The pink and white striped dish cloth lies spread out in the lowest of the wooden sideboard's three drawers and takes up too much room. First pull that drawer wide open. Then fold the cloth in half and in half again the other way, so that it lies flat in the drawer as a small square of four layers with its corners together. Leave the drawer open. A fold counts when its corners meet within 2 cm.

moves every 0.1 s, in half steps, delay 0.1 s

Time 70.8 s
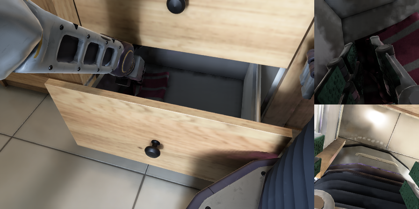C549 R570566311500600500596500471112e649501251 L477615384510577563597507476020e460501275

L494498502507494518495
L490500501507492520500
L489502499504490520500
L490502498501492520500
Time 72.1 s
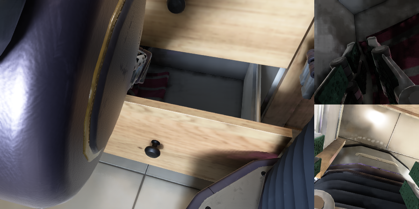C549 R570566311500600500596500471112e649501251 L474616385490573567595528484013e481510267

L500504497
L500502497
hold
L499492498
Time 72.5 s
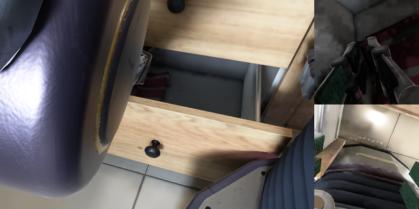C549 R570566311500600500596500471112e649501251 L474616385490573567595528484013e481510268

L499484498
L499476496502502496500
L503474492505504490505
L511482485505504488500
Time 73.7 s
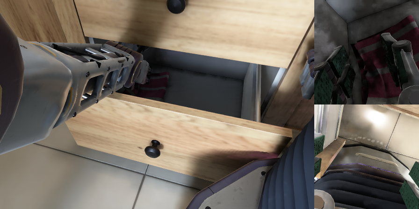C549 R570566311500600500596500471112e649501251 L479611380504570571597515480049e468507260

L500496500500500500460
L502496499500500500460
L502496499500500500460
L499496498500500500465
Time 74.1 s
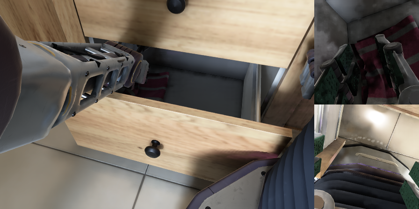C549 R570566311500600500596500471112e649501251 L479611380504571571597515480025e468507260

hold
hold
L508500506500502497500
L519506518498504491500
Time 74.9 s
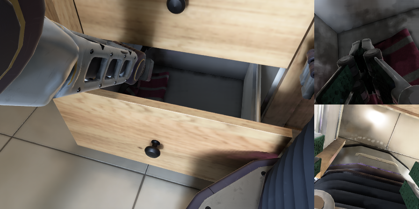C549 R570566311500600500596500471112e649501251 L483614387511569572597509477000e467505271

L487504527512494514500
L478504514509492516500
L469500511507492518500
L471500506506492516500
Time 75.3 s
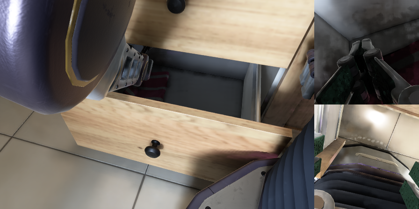C549 R570566311500600500596500471112e649501251 L480616393502563577597519482000e479508276

L479504503502494511500
L492510497
L499506498501498502500
hold
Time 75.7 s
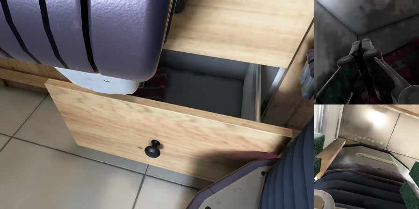C549 R570566311500600500596500471112e649501251 L476617394496561579596526485000e486508280

hold
hold
L500494494499500498500
L503480492496502495500
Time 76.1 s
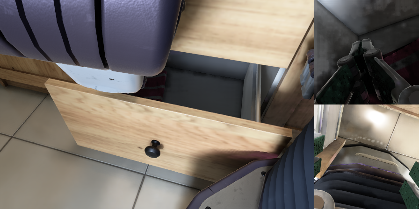C549 R570566311500600500596500471112e649501251 L476617394495561579596525486000e487508280

L512470490494504490500
L527476482490508485500
L532490470486510483500
L522502452477506486500e433484481
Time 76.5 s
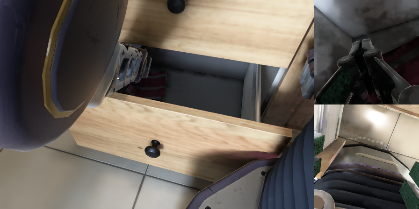C549 R570566311500600500596500471112e649501251 L480613391503566575597517481000e478508272

L511506440469504492500e443486477
L500504442469504498500e453488482
L486502456473502502500e467488492
L474502470477500507500e477490501
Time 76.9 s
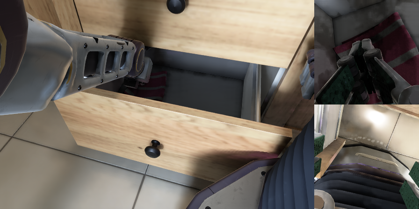C549 R570566311500600500596500471112e649501251 L481615379508580559597508476000e466506267

L467500481482498510500e485492507
L464498486487498509500
L471498491488498508500
L483506493
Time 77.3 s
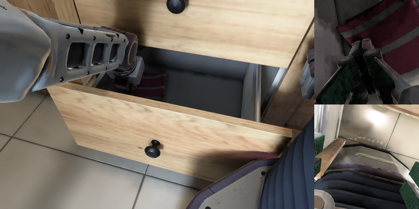C549 R570566311500600500596500471112e649501251 L474616375502587549597511476000e462504267

L495510497
L500506497
hold
L500488497506500500500
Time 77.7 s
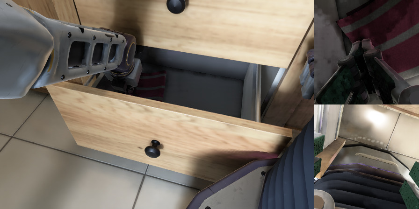C549 R570566311500600500596500471112e649501251 L473618375500588547596512477000e463504269

L499480496511500498500
L502470490517500498500
L504462483517502498500
L512468468503500500500
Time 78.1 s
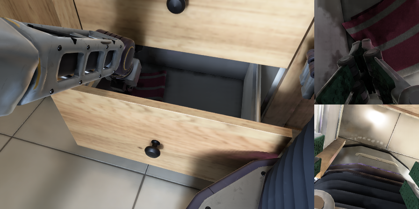C549 R570566311500600500596500471112e649501251 L473613373501584555597513477000e461504263

L519476457487500503540
L521482458481500503540
L515486466484500503540
L509492479490500501540
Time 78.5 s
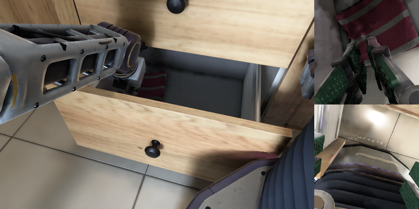C549 R570566311500600500596500471112e649501251 L477609365500588548596513476022e458503255

L502496493497500500540
L500496500500500500523
hold
hold
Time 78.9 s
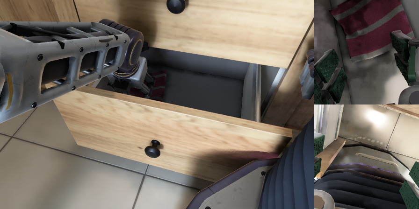C549 R570566311500600500596500471112e649501251 L477609363500589546596512476075e457503254

hold
L507498508506500498460
L514500517512500495460
L522502526520500493460
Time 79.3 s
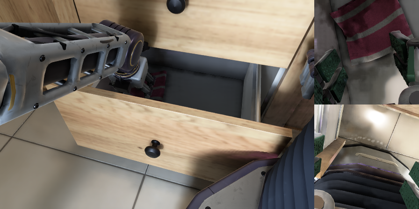C549 R570566311500600500596500471112e649501251 L478609365501588548596512476067e458503254

L529504536526498491460
L535506546529498488461
L541508557531496487500
L544512563524494485500
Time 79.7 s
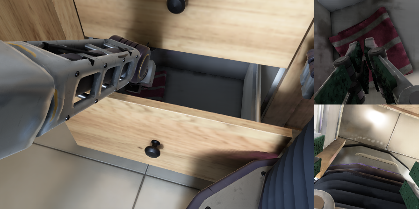C549 R570566311500600500596500471112e649501251 L485611374507577564597508479000e465506255

L542516561515492487500
L531516548508492491500
L522518529503494492500
L516510513
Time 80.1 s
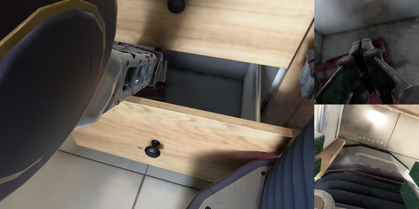C549 R570566311500600500596500471112e649501251 L493615386510569572599501485000e476509267

L517502501
L517498496
L516496497
L509496498
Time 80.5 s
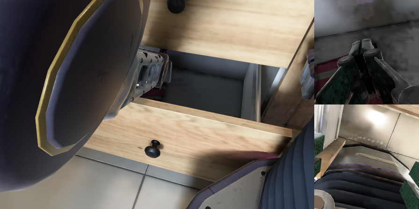C549 R570566311500600500596500471112e649501251 L496616386511569572599500486000e480509269

hold
hold
hold
L493488495503504500500
L485478492501510502500
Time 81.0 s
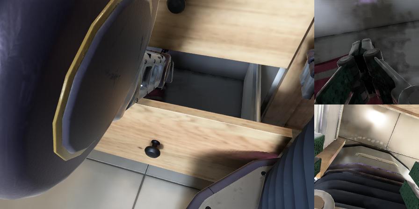C549 R570566311500600500596500471112e649501251 L497616386511568572599500485000e481510269

L470482486493514501500
L463492482487514500500
L466506479486512502500
L476510484486510502500
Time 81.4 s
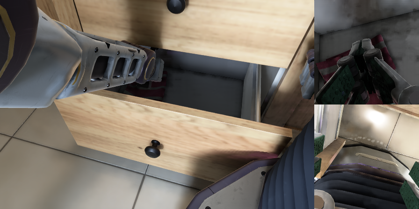C549 R570566311500600500596500471112e649501251 L490614383516573567597500476000e467505270

L485514492487508503500
L493514495490504504500
L504506489490502504500
L510498478489502502500
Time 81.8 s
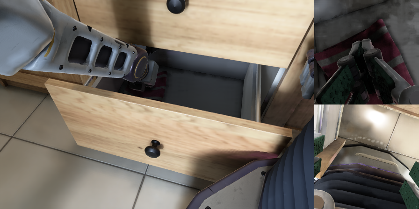C549 R570566311500600500596500471112e649501251 L488618381517578560596500472000e461500278

L515500463487500503500
L519500457484500506500
L520500453481500506500
L519500455481500506500
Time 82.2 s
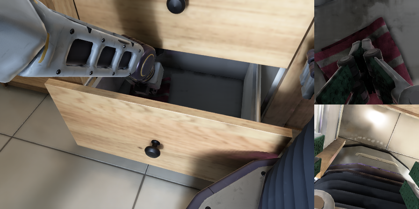C549 R570566311500600500596500471112e649501251 L491618373515585551596500472000e459501274

L522498455481500506500
L522500455480500504500
L520500456480500504500
L519500457481500506500
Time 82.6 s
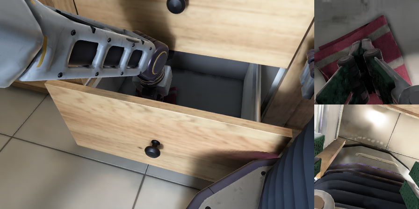C549 R570566311500600500596500471112e649501251 L495619363511592538596500472000e457501271

L517500464484500506500
L512496474489500502500
L504480486499500498500
L495464497509500498500
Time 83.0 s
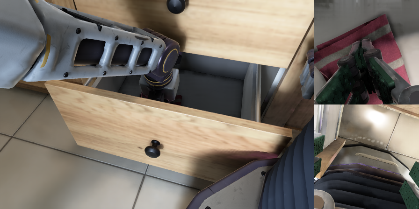C549 R570566311500600500596500471112e649501251 L498619356508596528596500472000e457501270

L474460512517500496500
L453466525522500494540
L439474534522500494500
L436482537522500494500
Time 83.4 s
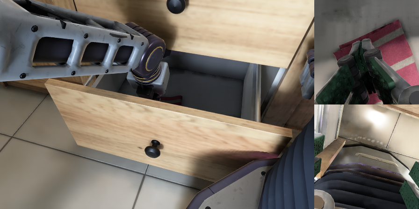C549 R570566311500600500596500471112e649501251 L491612359511591540596500472001e450497265

L445488531519500494500
L458492525515500495500
L476494515
hold
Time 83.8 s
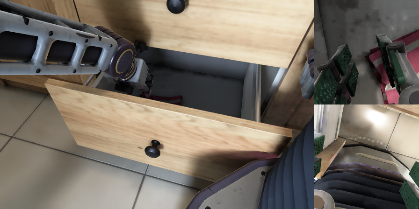C549 R570566311500600500596500471112e649501251 L480610366515585551596500472040e445494266

hold
hold
hold
L501502502497498500490
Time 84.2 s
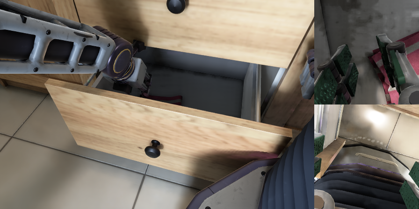C549 R570566311500600500596500471112e649501251 L480610366515585551596500472040e445494266

L504508505495494497500
L505514509490490495500
L505518509488488495500
L504518507489492496500
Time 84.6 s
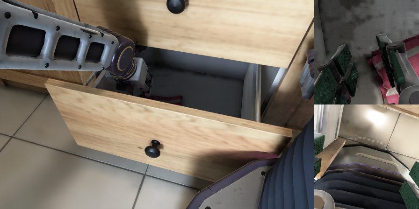C549 R570566311500600500596500471112e649501251 L481613367515587547597496478039e447495269

L502516506490494498500
L503516503490498498500
L503514503490500498500
L500510500
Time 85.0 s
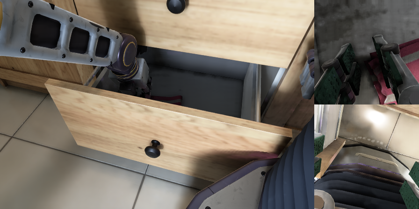C549 R570566311500600500596500471112e649501251 L481618369515590540598492481030e451496275

L500506500
hold
L500502497500500500470
hold
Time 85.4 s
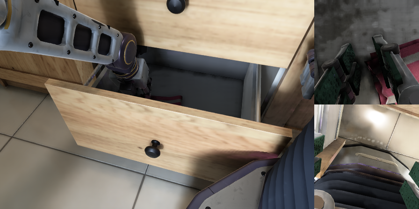C549 R570566311500600500596500471112e649501251 L481619369515591539598492482030e452496277

hold
hold
hold
hold
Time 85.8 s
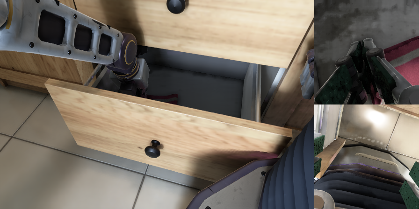C549 R570566311500600500596500471112e649501251 L481619369515591539598491482002e452496277

L499500498501500502500
L502492496505500503500
L505480493510500505500
L512472492514498504500
L516470494514498504500
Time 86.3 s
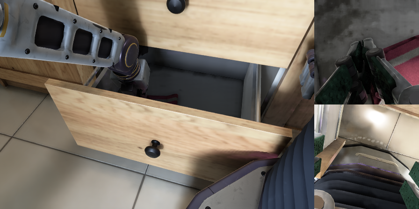C549 R570566311500600500596500471112e649501251 L482617368514590542598493482002e451496274

L520474493513498502500
L522478494511498501500
L513488497
L504494499
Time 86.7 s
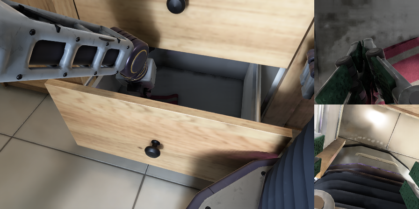C549 R570566311500600500596500471112e649501251 L486612367512586550598496482002e451498266

hold
hold
L496502501497498503500e499498514
L493508504493498504500e504498523
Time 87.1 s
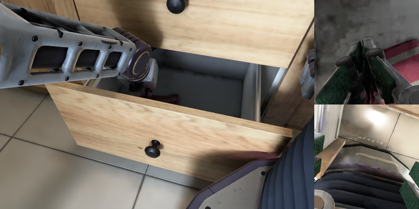C549 R570566311500600500596500471112e649501251 L487612367512586550598497483002e452499265

L491512505491498505500e509500526
L490514504491498505500e514502525
L493514504491498505500
L497510503493498504514
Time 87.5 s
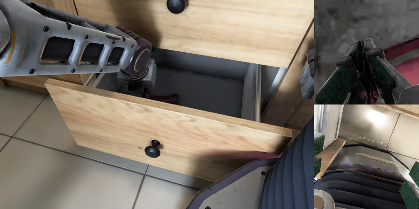C549 R570566311500600500596500471112e649501251 L484616368508589545599499485002e453498270

L498504501497498503512
L499500498498500501500
hold
hold
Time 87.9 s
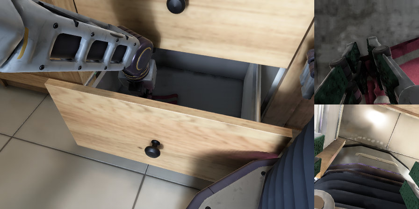C549 R570566311500600500596500471112e649501251 L484617368506590542599500485014e455499272

hold
hold
hold
hold
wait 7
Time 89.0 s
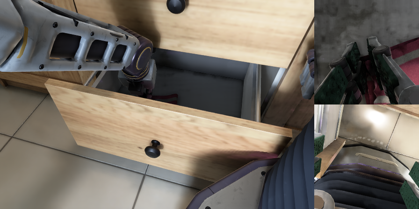C549 R570566311500600500596500471112e649501251 L484617368506590542599500485014e455499272

hold
hold
hold
hold
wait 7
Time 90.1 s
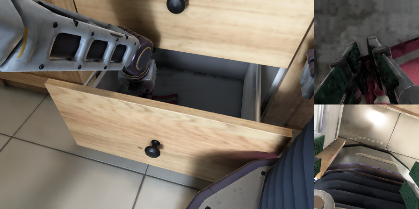C549 R570566311500600500596500471112e649501251 L484617368506590542599500485014e455499272

hold
hold
hold
hold
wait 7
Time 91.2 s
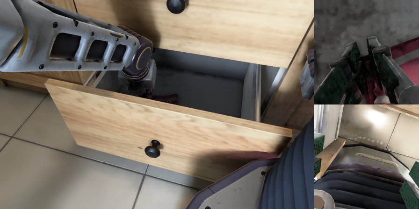C549 R570566311500600500596500471112e649501251 L484617368506590542599500485014e455499272

hold
hold
hold
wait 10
L494496505502500499500
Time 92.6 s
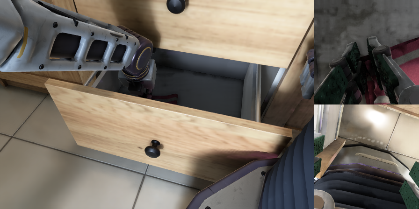C549 R570566311500600500596500471112e649501251 L484617368506590542599500485014e455499272

L485494510503500497500
L482496513503500497500
L485498513503500497500
L491502508
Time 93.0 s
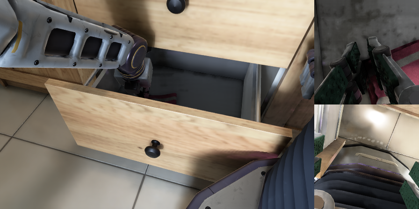C549 R570566311500600500596500471112e649501251 L482617370508590544599499485014e454498273

L497506503
L502506499
hold
hold
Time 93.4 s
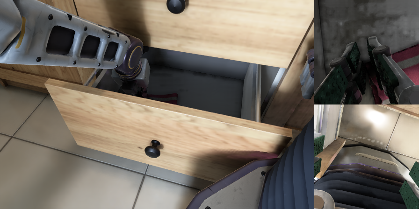C549 R570566311500600500596500471112e649501251 L480618372508589544599498485014e455498275

L500498497501500502500
L500490494504500502500
L499478493508500501500
L495468485507504499500
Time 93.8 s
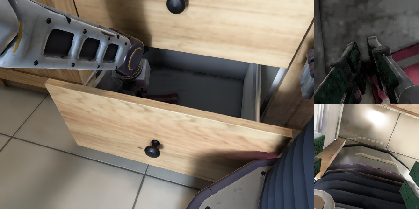C549 R570566311500600500596500471112e649501251 L480617371508588546599499485014e454498273

L492466478502510499500
L491470474493516495500
L491476471488518495540
L492480475489516496540
